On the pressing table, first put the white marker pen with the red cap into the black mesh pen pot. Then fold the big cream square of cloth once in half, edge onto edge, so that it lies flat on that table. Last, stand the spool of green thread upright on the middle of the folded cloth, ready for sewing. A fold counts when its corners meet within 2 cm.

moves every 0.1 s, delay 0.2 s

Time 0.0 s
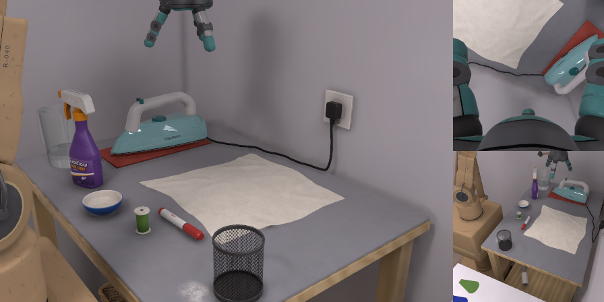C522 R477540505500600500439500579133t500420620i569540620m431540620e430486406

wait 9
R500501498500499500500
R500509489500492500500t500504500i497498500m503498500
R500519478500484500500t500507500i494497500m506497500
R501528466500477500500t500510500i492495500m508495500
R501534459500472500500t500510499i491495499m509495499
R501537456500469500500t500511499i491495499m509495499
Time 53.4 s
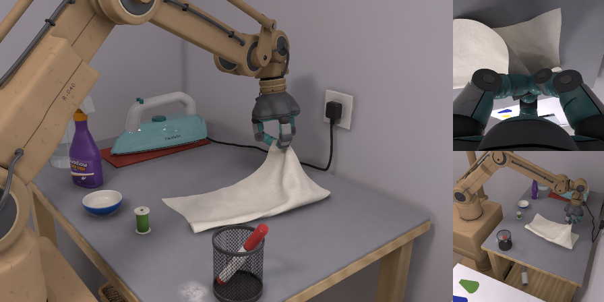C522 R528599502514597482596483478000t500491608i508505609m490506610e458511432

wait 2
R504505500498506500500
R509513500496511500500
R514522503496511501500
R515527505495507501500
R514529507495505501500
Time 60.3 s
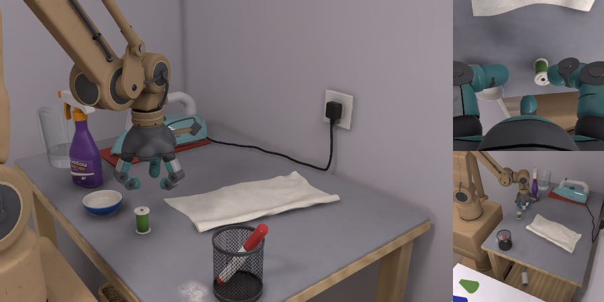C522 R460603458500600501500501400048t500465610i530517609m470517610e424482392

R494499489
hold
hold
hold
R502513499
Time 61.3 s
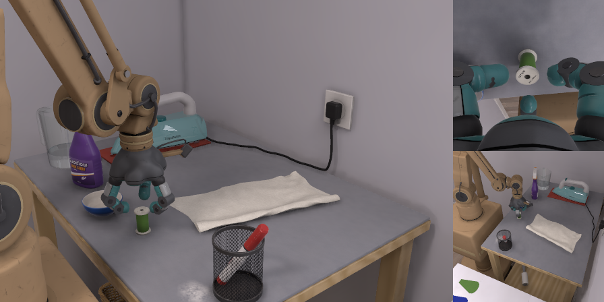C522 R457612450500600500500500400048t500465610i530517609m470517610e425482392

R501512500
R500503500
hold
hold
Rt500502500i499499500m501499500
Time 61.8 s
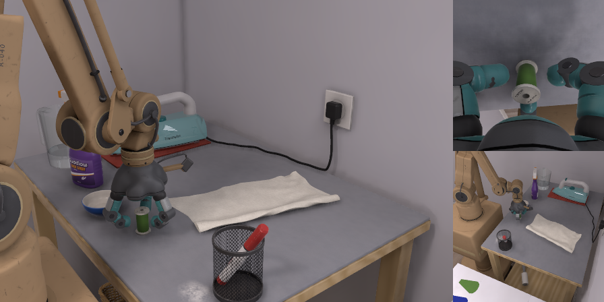C522 R457618450500600500500500400048t500465610i530517609m470517610e430485402

Rt500505500i496498500m504498500
hold
Rt500505500i496498500m504498500
Rt500505500i496498500m504497500
Rt500505500i496498500m504497500
Rt500505500i496498500m504497500
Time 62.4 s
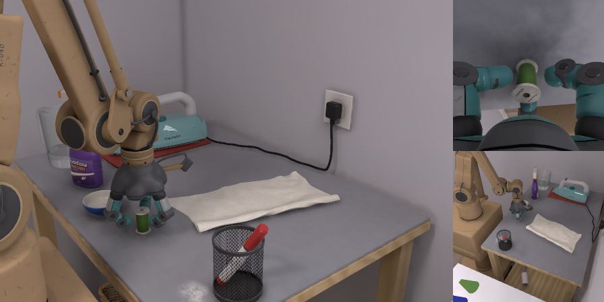C522 R457618450500600500500500400040t500470610i526515609m474515610e430485402

Rt500505500i496498500m505497500
Rt500505500i496498500m505497500
Rt500505500i496498500m505497501
Rt500501499i498499500m501500499
Rt500501498i498499498m502499497
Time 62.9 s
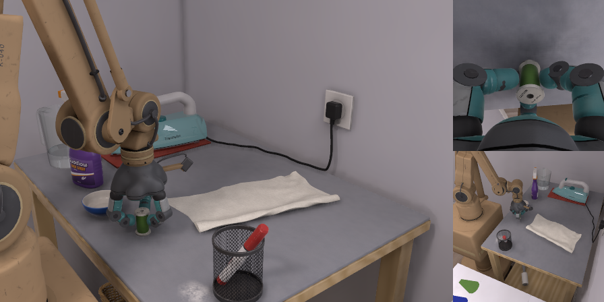C522 R457618450500600500500500400027t500477610i522512610m479512610e430485402

Rt500503497i496498496m505497495
Rt500504496i495497495m506496494
Rt500503498i497498497m504498497
Rt500502499
hold
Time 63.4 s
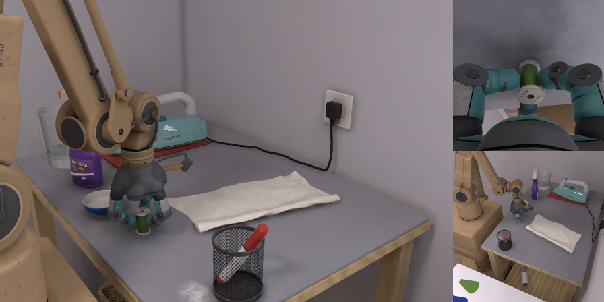C522 R457618450500600500500500400025t500479609i521512609m480512610e430485402

R500496500
R500491500
R500485500
R500481500
R500476499
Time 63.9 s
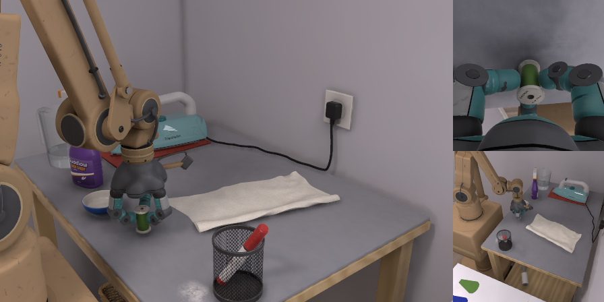C522 R457616450500600500500500400025t500479609i521512609m480511610e429484399

R500475499i496498497m505498496
R500484499t500503498i495497497m505497496
R500494500i494497496m506497496
hold
hold
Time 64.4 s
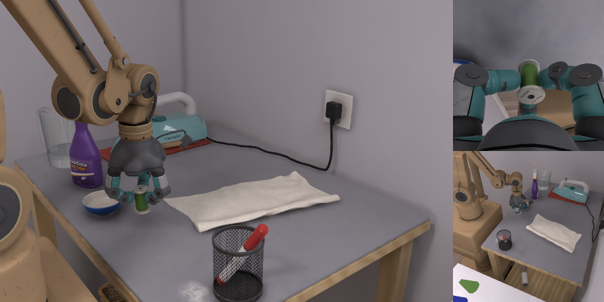C522 R457605449500600500500500400024t500479609i521512609m480511610e421482387

R518500511m506497495
R536499522m506497495
R545499528
R544499527
R543498527
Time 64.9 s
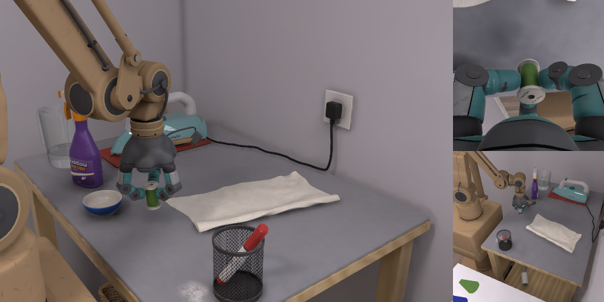C522 R465605454500600500499500400024t500479609i521512609m480511610e425482392

R544498527
R544498527
R544499527
R543499527
R542499527
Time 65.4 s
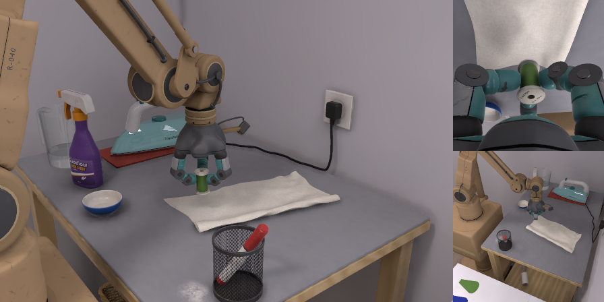C522 R488604469499600500500500400024t500479609i521512609m480511610e438487405

R538502524
R532506520
R520515512
R509522506
R503522502
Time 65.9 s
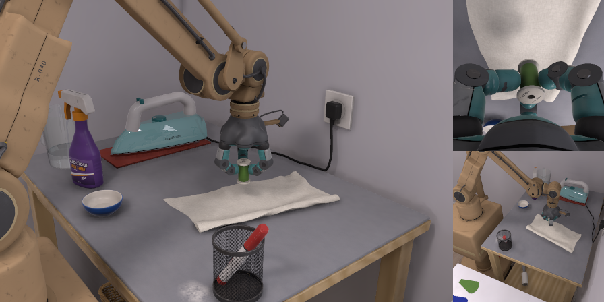C522 R508605482499600500499500400024t500479609i521512609m480511610e450496416

R501519500
R500515499
R499511499
R499506500
hold
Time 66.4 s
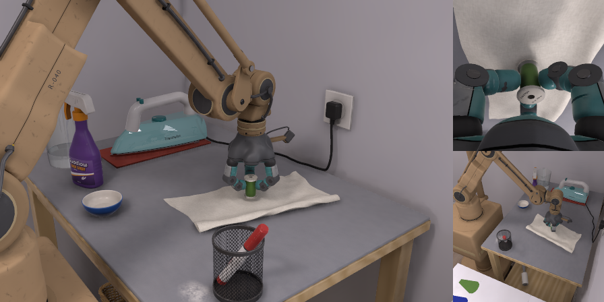C522 R511616483500600500500500400024t500479609i521512609m480511610e455501421

hold
Rt500502499i495498496m505498496
Rt500501500i498499499m502499499
Rt500499500i501500500m499500500
hold
Ri501501500m499501500
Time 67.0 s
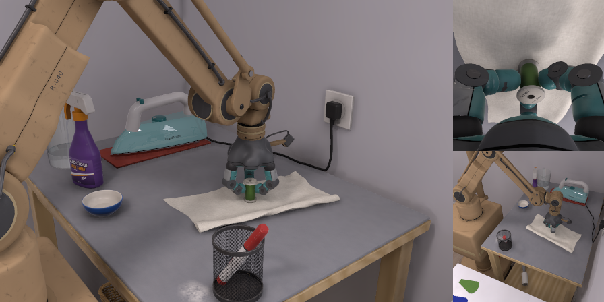C522 R511618483500600500500500400024t500479609i521512609m480511610e456502422

Rt500499500m499501500
Rt500496500i503502500m497502500
Rt500491500i507504500m494504500
Rt500489500i509505501m492505500
Rt500488503i510506504m490506503
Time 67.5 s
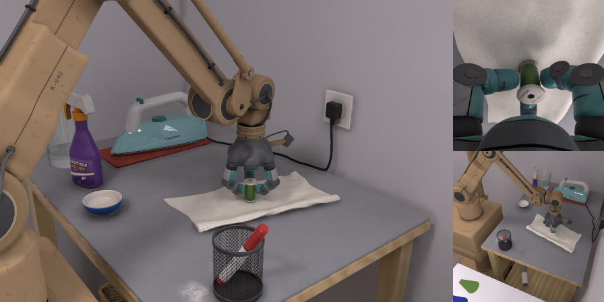C522 R511618483500600500500500400028t500477609i523513610m479512610e456502422

Rt500489506i510506507m489506506
Rt500491506
Ri504502503
hold
hold
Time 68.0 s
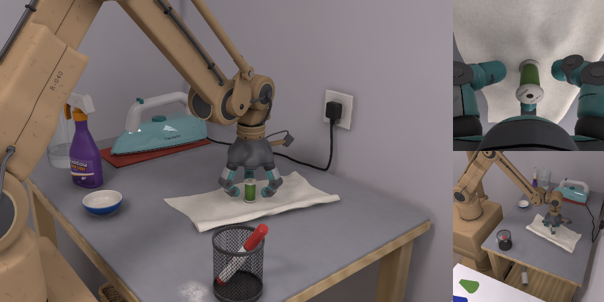C522 R511618483500600500500500400058t500461614i535520615m466519614e456502422

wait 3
R500498500
R500489500
R500479499
R500474499
R500473499
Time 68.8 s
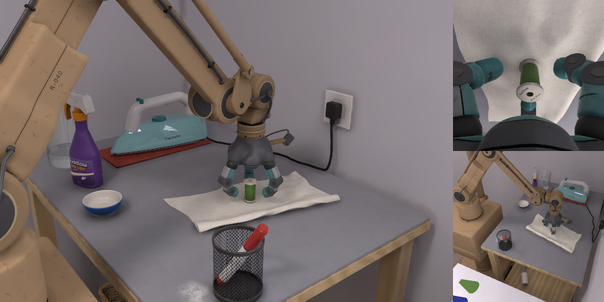C522 R511616483500600500500500400062t500458616i536521616m464521616e455501421

R498470499
R496465497
R494460495
R493457494
R493456495
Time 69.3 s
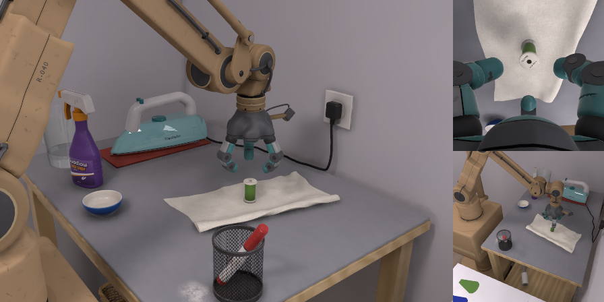C522 R510600483500600500500500400062t500458616i536521616m464521616e449495414

R493459495
R495474497
hold
hold
hold
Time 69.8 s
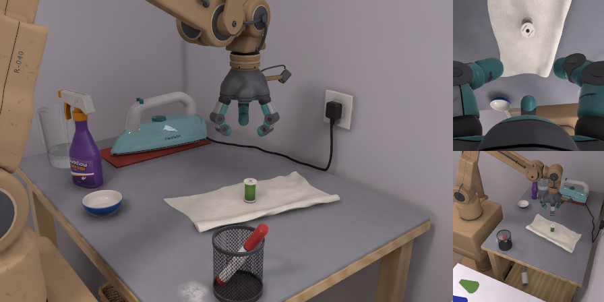C522 R507580480500600500499500400062t500458616i536521616m464521616e440488405

hold
hold
hold
hold
hold
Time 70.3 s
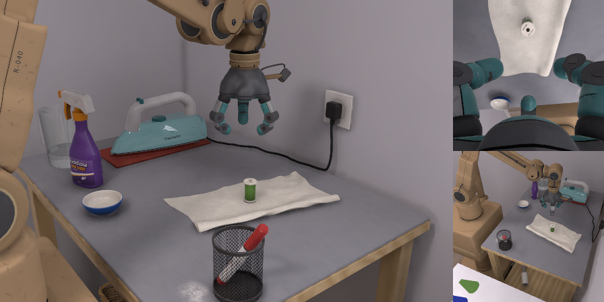C522 R507580480500600500500500400062t500458616i536521616m464521616e440488405

hold
hold
hold
hold
hold
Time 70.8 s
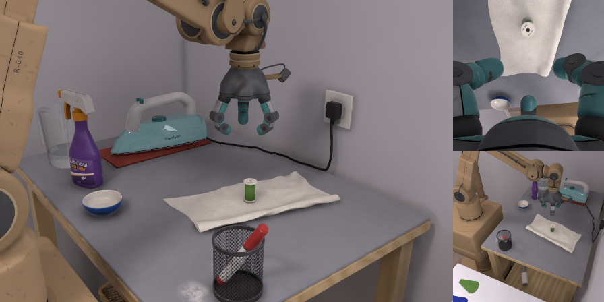C522 R507580480500600500500500400062t500458616i536521616m464521616e440488405

done
